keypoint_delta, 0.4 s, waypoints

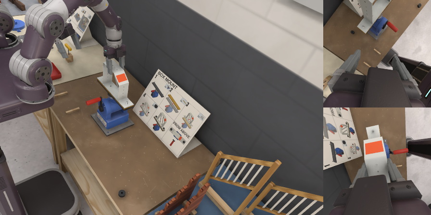R -91 756 1065, 13 97 -18, -78 -1 -63, 56. L -316 728 1128, 39 91 -17, -39 -1 -92, 94. Base. Camera 1113, 12 67 74, 98 -18 0

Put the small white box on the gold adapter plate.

R499502499518500514484499486 L500500500 B500500500
